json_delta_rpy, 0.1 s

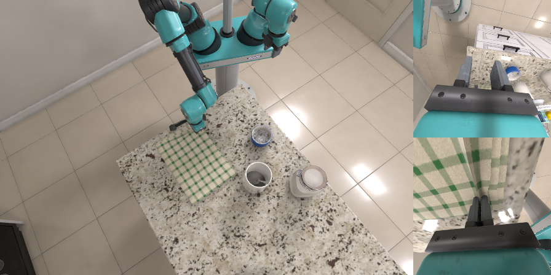R 595 -278 17, -1 0 -100, -92 -39 1, 3. L 409 89 230, 0 1 -100, 92 39 1, 39. Camera 1076 -259 1072, -37 2 -93, 18 98 -6

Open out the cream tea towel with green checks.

{"right": {"grip": 0.04}}
